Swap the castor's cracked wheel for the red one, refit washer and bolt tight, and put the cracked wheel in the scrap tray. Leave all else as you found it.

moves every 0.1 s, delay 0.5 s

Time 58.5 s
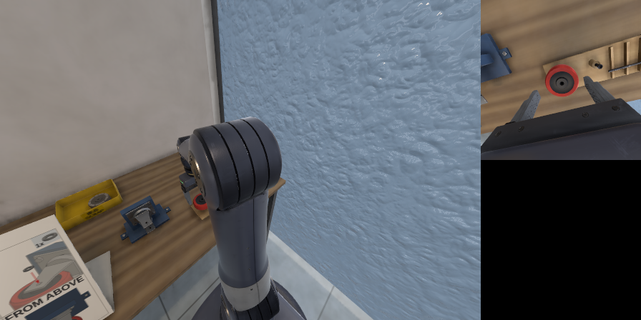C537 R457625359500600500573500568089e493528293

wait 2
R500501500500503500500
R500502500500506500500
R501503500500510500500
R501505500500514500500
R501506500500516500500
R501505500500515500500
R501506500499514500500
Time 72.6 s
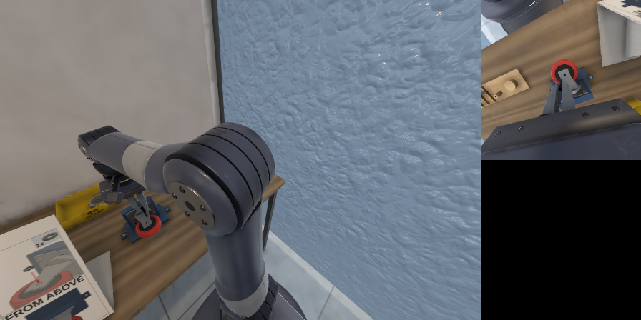C537 R418605329500600500421500438008e489528286

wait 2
R501501500
R501503500
R501504501
R501504501
R502505501
R502505501
R501505500
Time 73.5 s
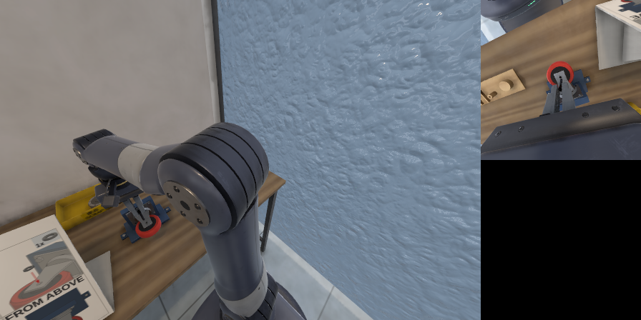C537 R418606328500600500422500438008e489528286

R501505500
R501505500
R500505501
R500505500
R501505500
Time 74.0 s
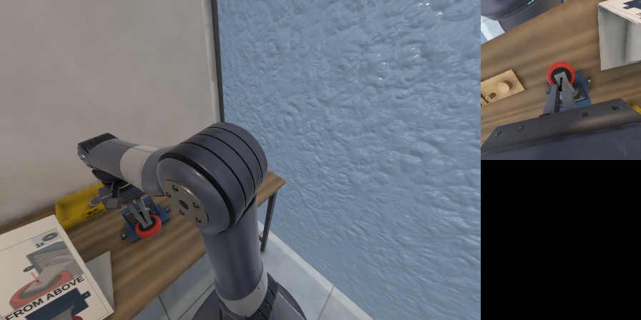C537 R418609328500600500422500438008e488528286

R501505500
R501505500
R500504500
R500504500
R501505500
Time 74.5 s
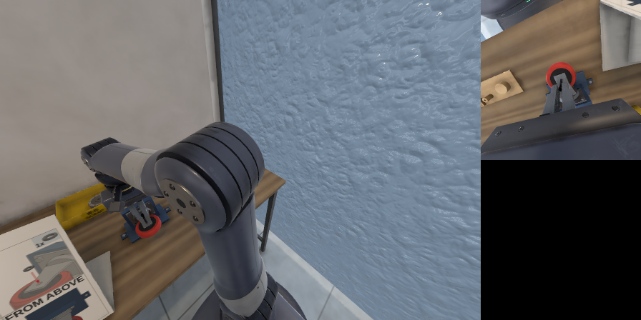C537 R418612328500600500422500438008e487528287

R501505500
R501505500
R500505500
R500505500
R501505500
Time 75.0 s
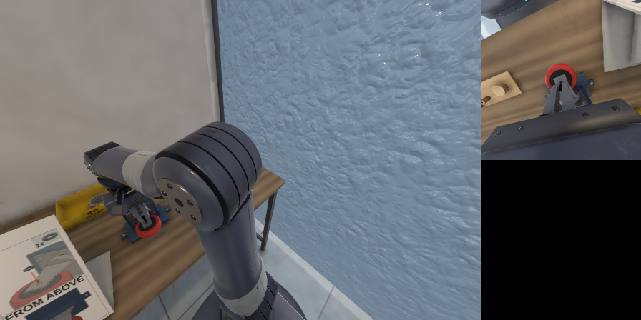C537 R418615328500600500422500438008e487529287

R501505500
R501505500
R501503500
R501501500
hold
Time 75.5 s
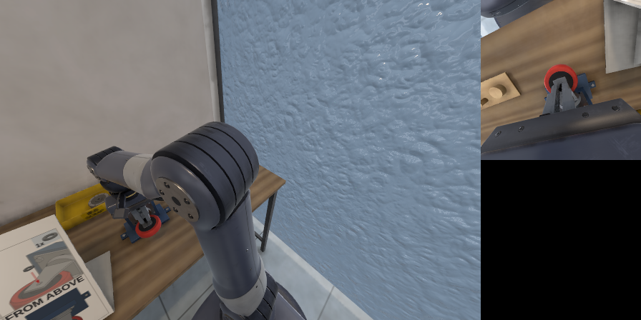C537 R418618328500600500422500438008e486529288

hold
R501500500500524500500
R501500500500548500500
R501500500500556500500
R501500500500557500500
R502500500499558500500
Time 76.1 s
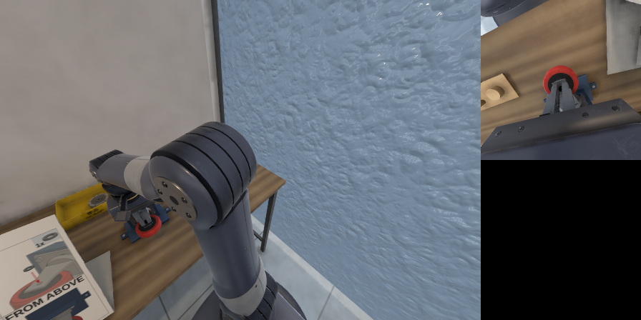C537 R418620328500600500422500438008e485529288

R502500500499557500500
R502500500499558499500
R502500500499558499500
R502500500499557499500
R502500500499558499500
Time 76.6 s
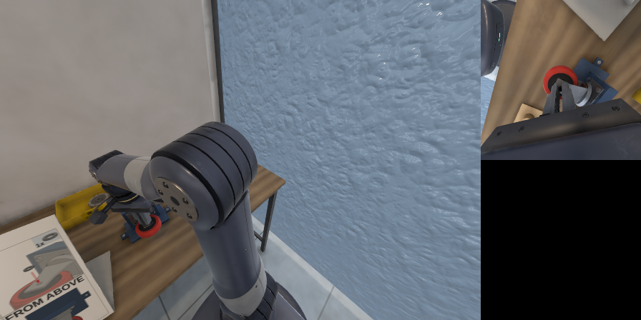C537 R418620328499600500403499523008e486529288

R502500500499557499500
R502500500499557499500
R502500500499557499500
R502500500499558500500
R502500499499558500500
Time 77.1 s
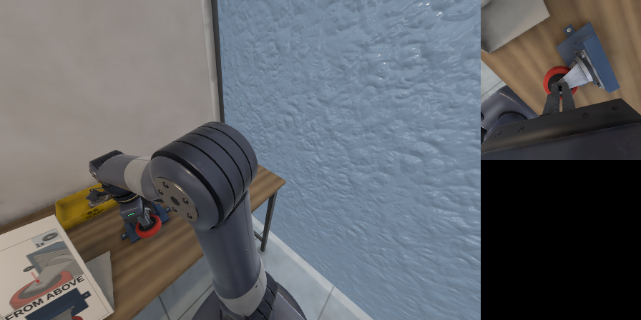C537 R418620328499600500476499597008e486529288

R502500499499557499500
R502500499499556499500
R502500499499556500500
R502500499499557500500
R502501499499557500500
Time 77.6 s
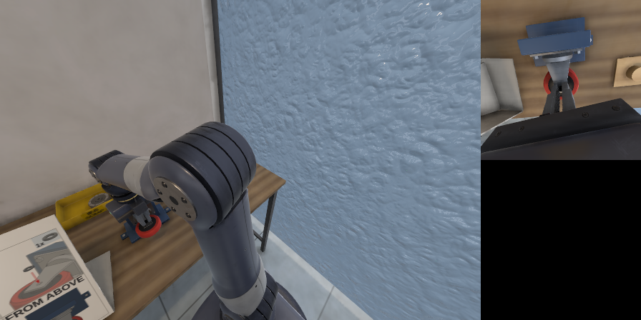C537 R418620328500600500576500565008e486529288

R502501499499558500500
R501501499499558499500
R501501499499557499500
R501501499499557500500
R501501499499558500500
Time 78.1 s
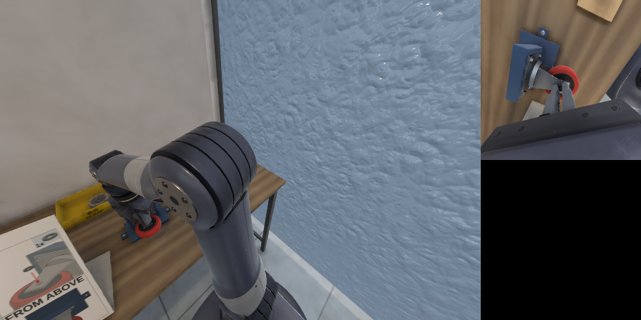C537 R418620328500600500593500463008e486529288

R501501500499554500500
R501501500500533500500
R501500500500511500500
hold
hold
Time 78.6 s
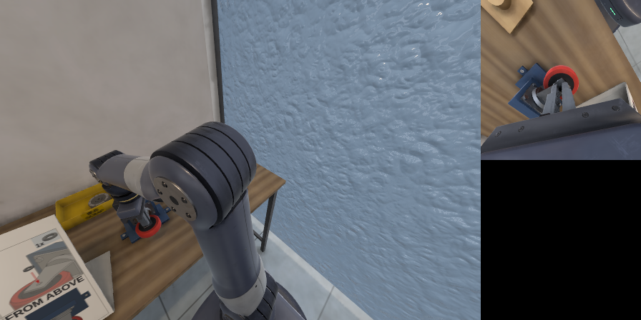C537 R418620328500600500510500400008e486529288

R501500500500500499514
R501500500500500499507
hold
hold
R500500500500496501500
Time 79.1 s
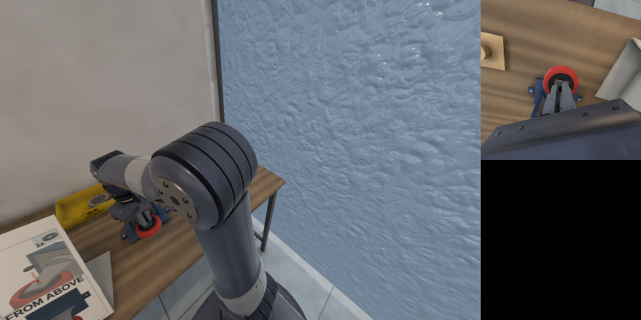C537 R418620328499600500469500405008e486529288

R500500500500475501500
R501499500500453500500
R501499500500443500500
R501500500500441500500
R501500500500442500500
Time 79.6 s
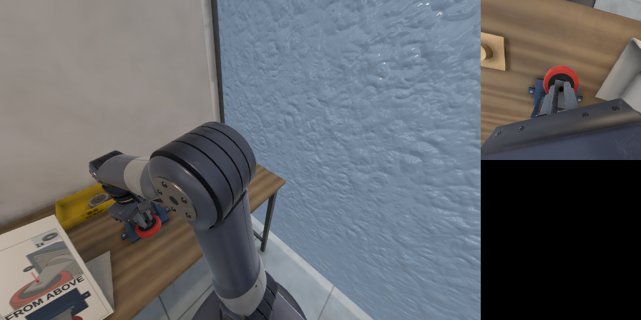C537 R418620328500600500470500405015e485529288

R500499500500441501500
R500499500500441501500
R501500501501441500500
R501500501501442500500
R501499500500441500500
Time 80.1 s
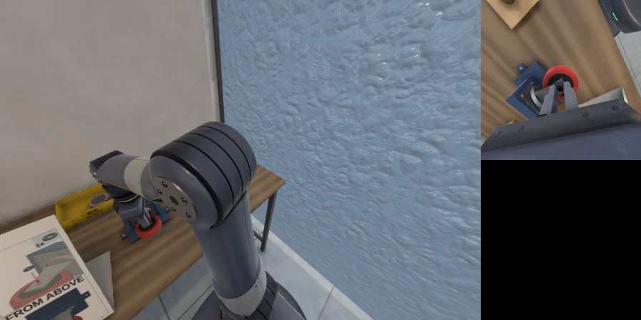C537 R418620328500600500558500418015e485529288

R501499500500442500500
R500500500500442500500
R500500500500442500500
R501499500500442501500
R501499500500442501500
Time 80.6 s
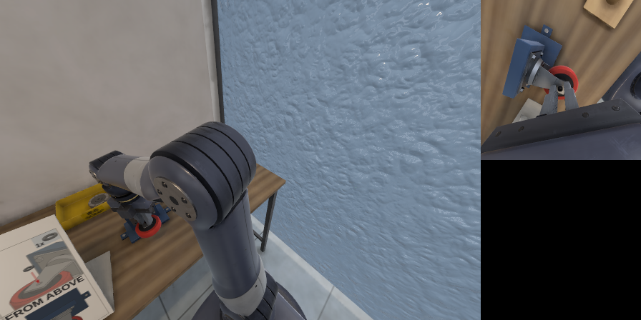C537 R418620328500600500599500517015e485529288

R501500500501442500500
R500500500501441500500
R500499500500442500500
R501499500500440500500
R501500500500441500500
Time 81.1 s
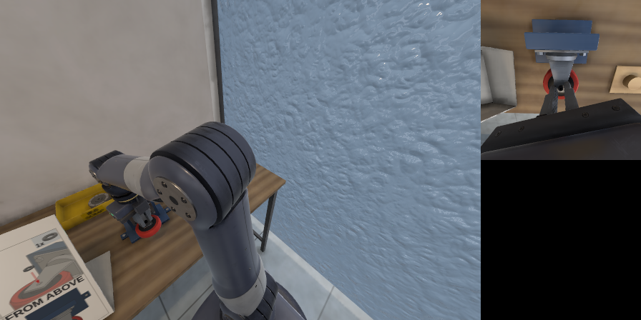C537 R418620328500600500528500596015e486529288

R501500500500441501500
R500500501500441501500
R501499501501442501500
R501499500501441500500
R501499500501442500500
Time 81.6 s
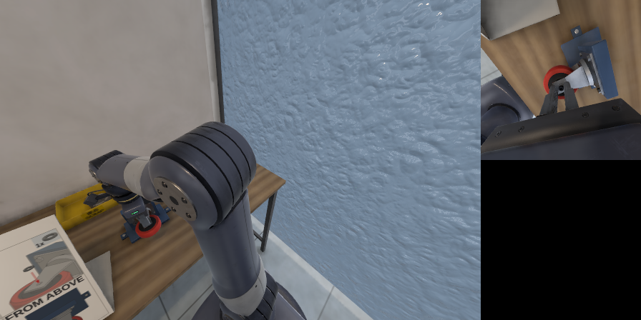C537 R418620328500600500425500566015e485529288

R500500500500446500485
R501500500500466500500
R501500500500489501500
hold
R501499500500504500500
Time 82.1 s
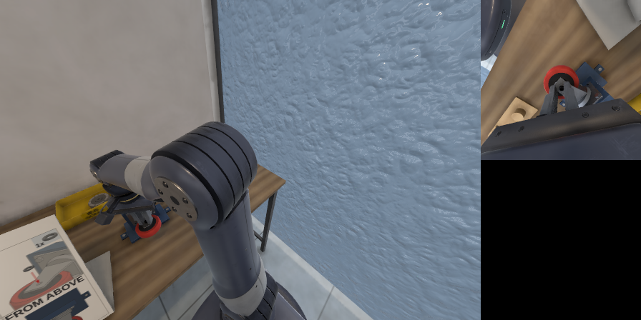C537 R418620328500600500408500462015e485529288

R501499500500525499500
R501499500500547500500
R501499500500557500500
R501500500499559500500
R501500500499559500500
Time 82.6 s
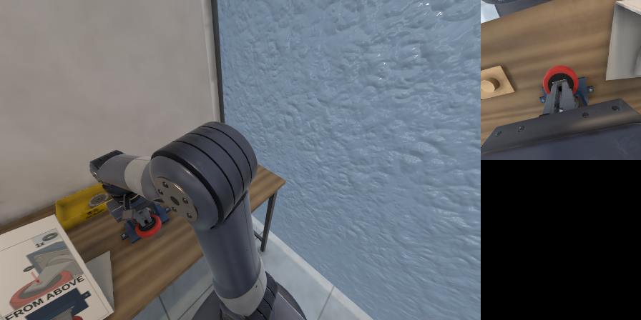C537 R418620328500600500430500428009e486529288

R502500501499559499500
R502500500499558499500
R502500500499558499500
R502500500500558499500
R502500500499558499500
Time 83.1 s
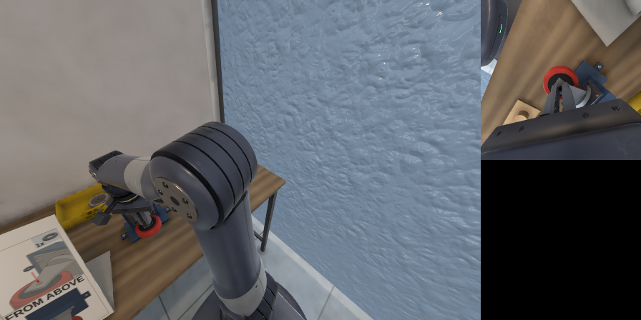C537 R418620328499600500401499513009e486529288

R502500500499559499500
R502500500499560499500
R502500500499559500500
R502500500499559500500
R502500499499558499500
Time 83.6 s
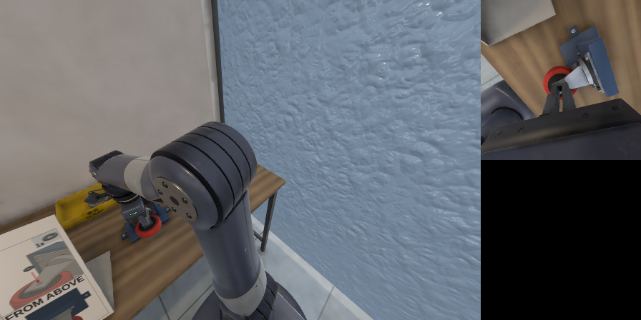C537 R418620328500600501467499594009e486529288

R502500499499559499500
R502500499499558500500
R502500499499558500500
R502500499499558499500
R502500499499559499500
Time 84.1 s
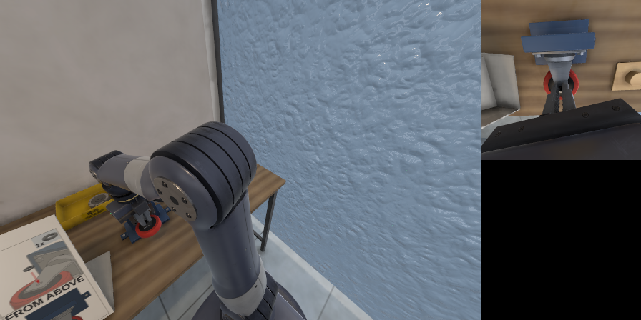C537 R418620328500600500572500570009e485529288

R502500499499559500500
R501500499499559500500
R501500499499559499500
R501500499499558499500
R501500499499559500500
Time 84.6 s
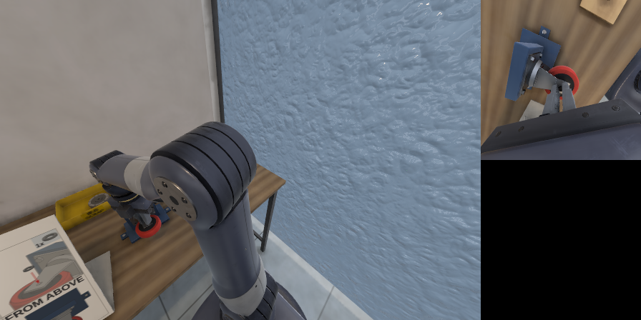C537 R418620328500600500594500467009e485529288

R501500500500555500500
R501500500500534500500
hold
hold
hold
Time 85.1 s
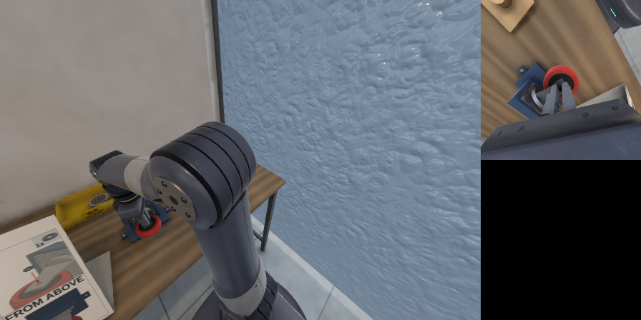C537 R418620328500600500510500401009e485529288

R501500500500500500514
R501500500500500500506
hold
hold
R500499500500487500500
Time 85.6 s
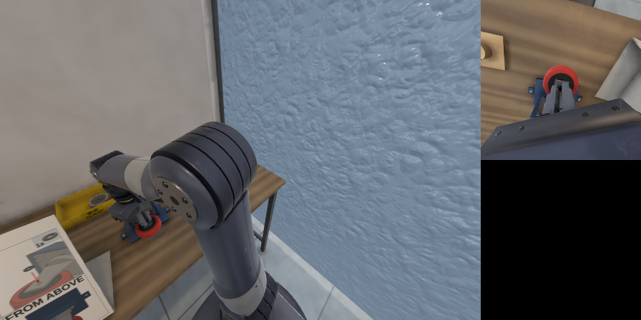C537 R418620328500600500470500405008e486529288

R500499500500463500500
R501500500500446500500
R501500500500442500500
R501499500500442500500
R500499500500441501500
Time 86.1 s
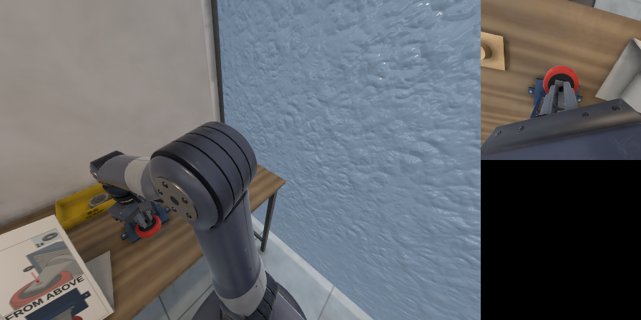C537 R418620328500600500477500403014e485529288

R500500500500441501500
R501500501501441500500
R501500501501441500500
R501499500500442500500
R501499500500441500500
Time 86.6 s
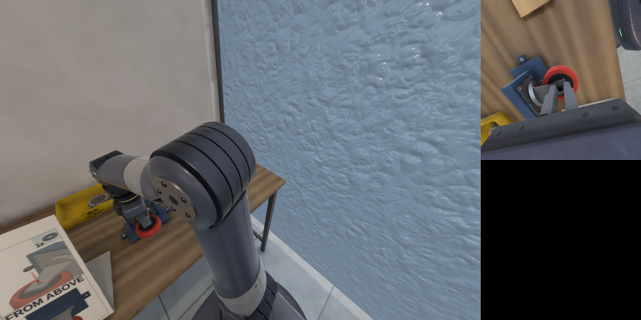C537 R418620328500600500574500433014e485529288

R500499500500441500500
R500500500500440500500
R501500500500441501500
R501500500500441501500
R501499500500442500500
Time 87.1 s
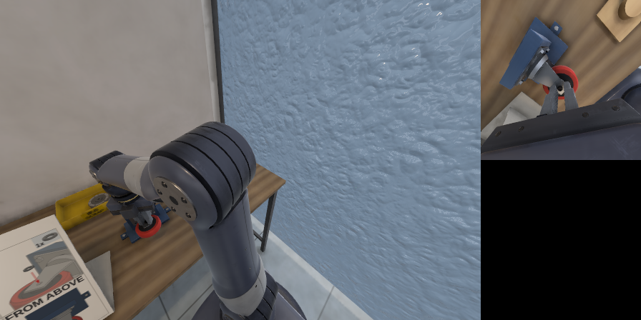C537 R418620328500600500593500538014e485529288

R500500500501441500500
R500500500501441500500
R501499500500442500500
R501499500500441500500
R501500500500441501500
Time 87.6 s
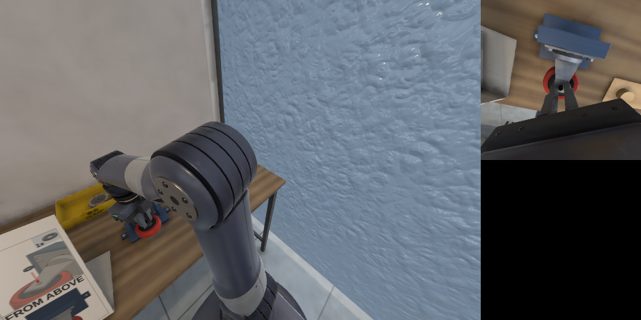C537 R418620328500600500506500600014e485529288

R501500500500442501500
R501500501501441501500
R500499501501441500500
R500499500501441500500
R500500500500441500500
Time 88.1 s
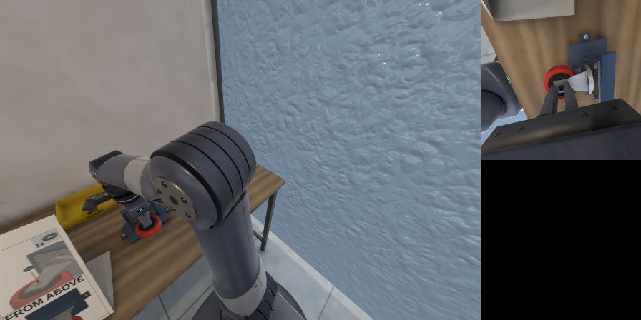C537 R418620328500600500413500549014e485529288

R501500500500454500485
R501500500500478501500
hold
hold
hold
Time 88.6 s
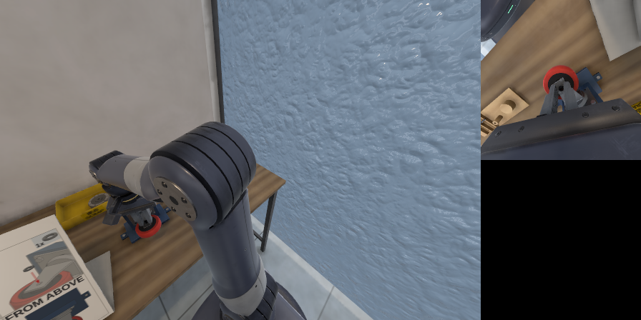C537 R418620328500600500418500442014e485529288

hold
R501499500500514500500
R501499500500537499500
R501499500499553499500
R501499500499558500500
R501499500500558500500
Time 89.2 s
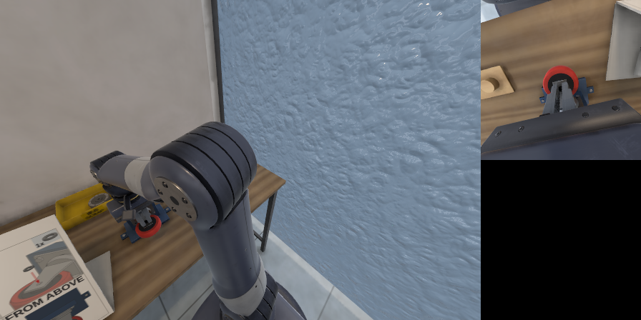C537 R418620328500600500431500428008e486529288

R502499500500558500500
R502499500499559499500
R502499500499559499500
R502499500499559499500
R502500500500559499500
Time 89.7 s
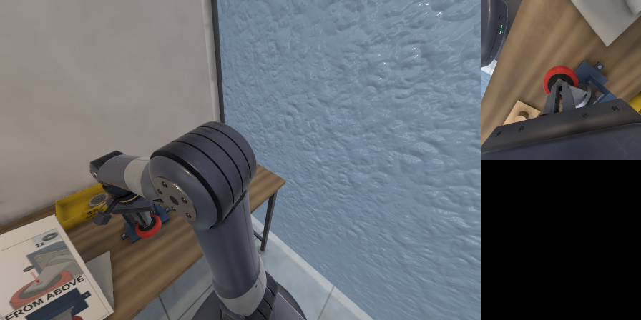C537 R418620328500600500401500512008e486529288

R502500500500559499500
R502500500499559500500
R502500500499559500500
R502500500499558499500
R502500500499559499500
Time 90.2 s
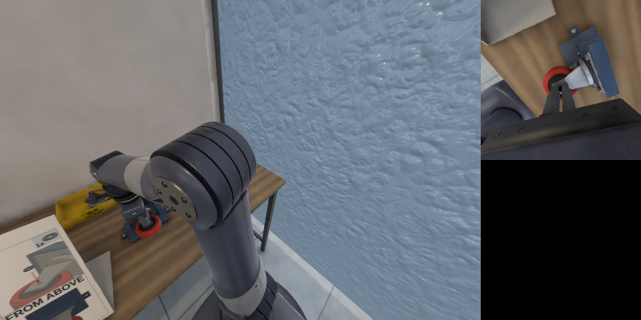C537 R418620328500600500468500595008e485529288

R502500499499558500500
R502500499499558500500
R502500499499559500500
R502500499499559499500
R502500499499558499500
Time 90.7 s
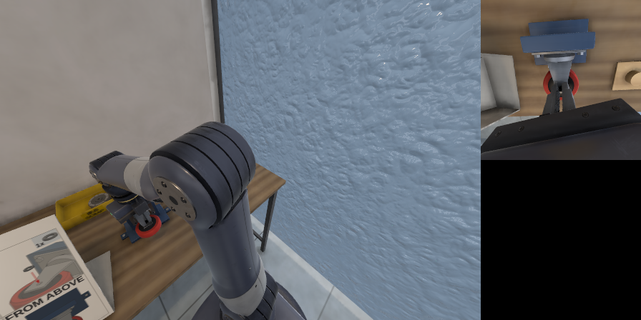C537 R418620328500600500572500570008e485529288

R502500499499559500500
R502500499499559500500
R501500499499558500500
R501500499499559499500
R501500499499559499500
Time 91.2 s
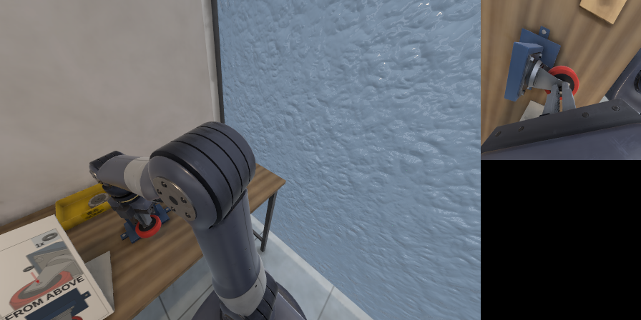C537 R418620328500600500594500467008e485529288

R501500499500558500500
R501500500500546500500
R501500500499521500500
hold
hold
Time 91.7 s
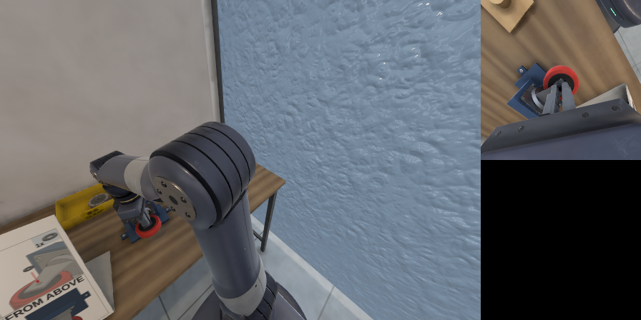C537 R418620328500600500511500401008e485529288

R501500500500500500514
R501500500500500500507
hold
hold
R501499500500496500500
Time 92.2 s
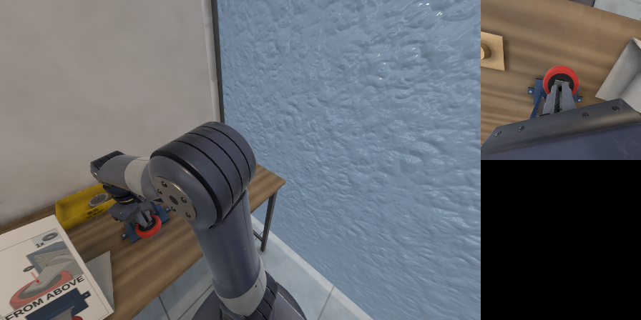C537 R418620328500600500470500405008e485529288

R501499500500475500500
R500499500500453500500
R500500500500444500500
R501500500501441501500
R501500500500442501500
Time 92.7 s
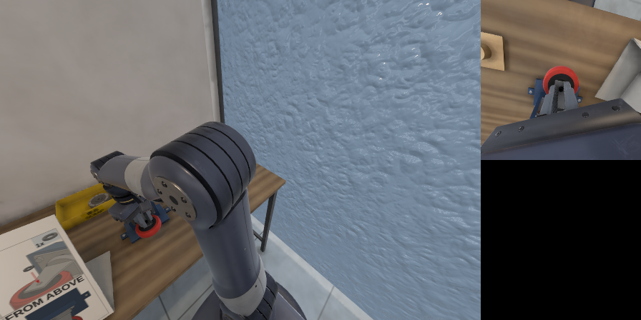C537 R418620328500600500472500404015e485529288

R500499500500442500500
R500499501500441500500
R501499500500442501500
R501500500500440501500
R501500500501441500500
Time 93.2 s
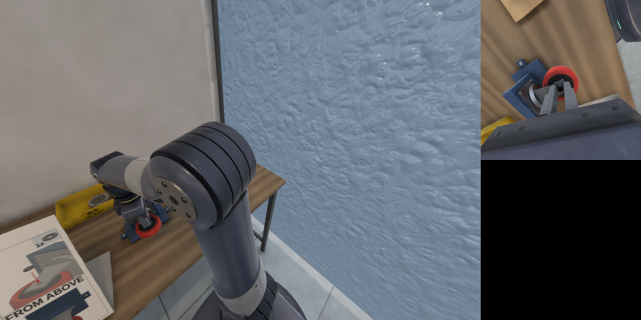C537 R418620328500600500566500425015e485529288

R501500500501442500500
R500500500500442500500
R500499501500441500500
R501499501500441500500
R501500500500441501500
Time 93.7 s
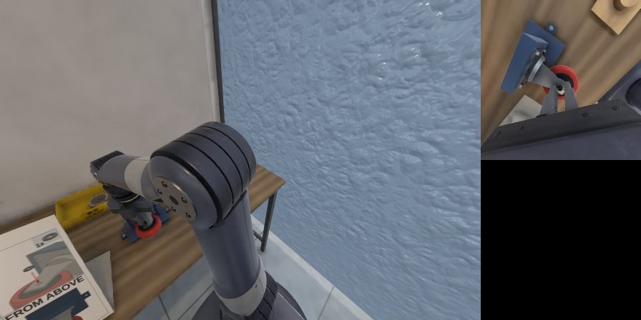C537 R418620328500600500596500528015e485529288

R501500500500442501500
R501499500501441500500
R500499500501442500500
R500500500500441500500
R501500500500442500500
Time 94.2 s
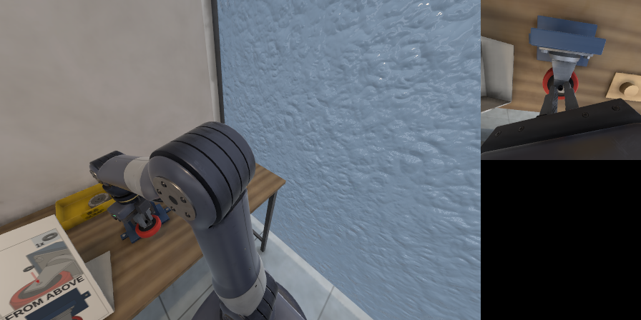C537 R418620328500600500517500599015e485529288

R501500500500441501500
R501499500500440501500
R501499500501441501500
R500500500501441500500
R500500500501441500500
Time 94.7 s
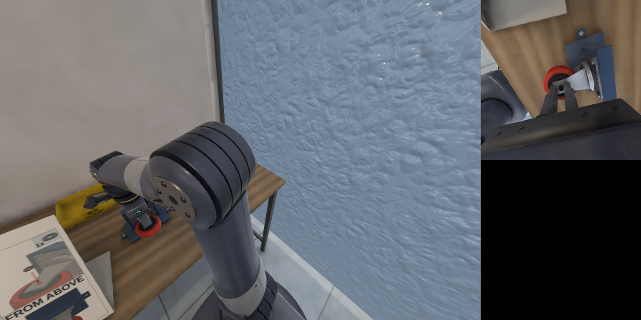C537 R418620328500600500419500559015e485529288

R500500500500445500485
R501499500500466501500
R501500501500489501500
R501500500500498500500
R501500500500504500500
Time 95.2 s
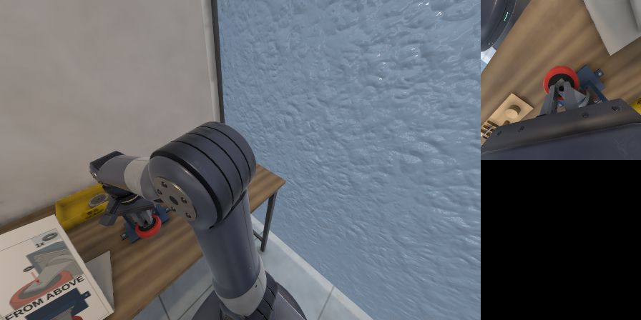C537 R418620328500600500412500452015e485529288

R501500500500525500500
R501500500499547500500
R501500501499557500500
R501500501499559499500
R501500501500558499500
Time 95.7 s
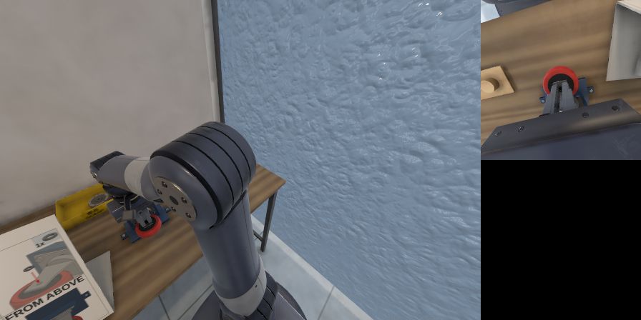C537 R418620328500600500429500429009e485529288

R502500501500558499500
R502500501500558499500
R502500501500558499500
R502500501499558499500
R502500500499559499500
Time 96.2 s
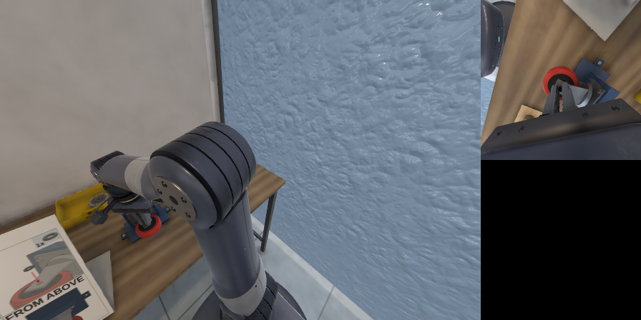C537 R418620328500600500403500524009e485529288

R503500500500558499500
R503500500500559499500
R503500500499559500500
R503500500499559500500
R503500499499559499500
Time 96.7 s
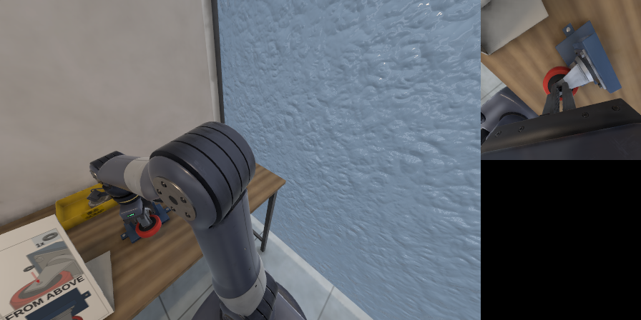C537 R417620328500600500478500598008e485529288

R503500499499558499500
R502500499499559499500
R502500499499559499500
R502500499499559500500
R502500499499559500500
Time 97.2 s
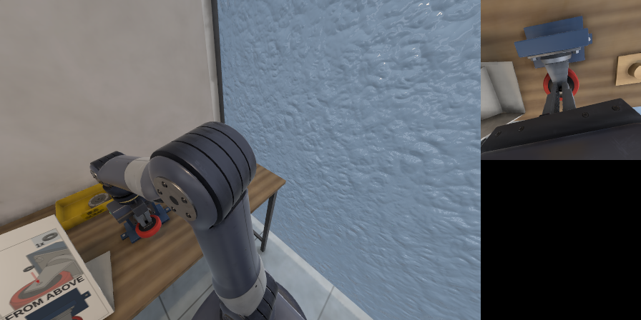C537 R418620328500600501578500562009e485529288

R502500499499558500500
R501500499499559500500
R501500499499558500500
R501500499499559499500
R501500499499559499500
